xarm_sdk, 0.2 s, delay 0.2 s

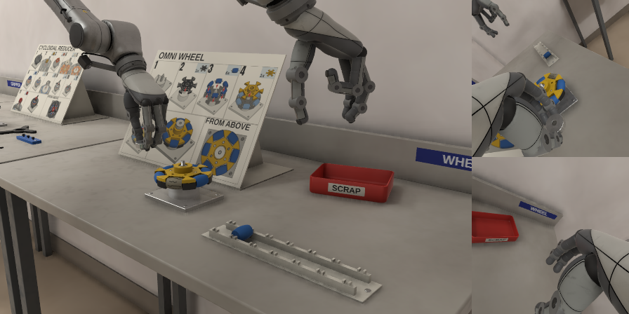R 621 -119 1002, 0 1 -100, 99 -10 0, 60, tips 13 15 134, 25 93 136, 6 87 135, -11 43 71. L 446 268 893, 0 -1 -100, -33 95 0, 21, tips 16 -32 134, 26 -72 135, 7 -67 134, -11 -46 60. Camera 243 -661 1114, 39 88 -26, 91 -40 0
right.set_servo_cartesian([620.7, -119.5, 1001.7, -179.9, -0.4, 84.2])
right.set_gripper_position(489)
right.move_thumb(12.7, 14.5, 133.9)
right.move_index(25.5, 93.3, 135.8)
right.move_middle(6.4, 87.4, 135.4)
right.move_ring(-10.8, 43.4, 71.4)
left.set_servo_cartesian([446.2, 268.3, 893.1, -179.8, -0.2, -160.9])
left.set_gripper_position(171)
left.move_thumb(15.6, -32.2, 133.6)
left.move_index(25.9, -71.7, 135.4)
left.move_middle(6.9, -66.7, 133.8)
left.move_ring(-10.8, -46.3, 59.8)

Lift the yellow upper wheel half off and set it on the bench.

right.set_servo_cartesian([561.4, -19.1, 974.4, -180.0, 0.0, 73.3])
right.set_gripper_position(343)
right.move_thumb(13.6, 22.4, 134.0)
right.move_index(25.5, 81.8, 135.8)
right.move_middle(6.4, 77.6, 135.3)
right.move_ring(-11.5, 43.4, 72.0)
left.set_servo_cartesian([406.5, 373.8, 867.5, -180.1, 0.0, -150.3])
left.set_gripper_position(47)
left.move_thumb(16.6, -61.2, 122.6)
left.move_index(23.1, -52.1, 128.5)
left.move_middle(6.8, -57.8, 129.9)
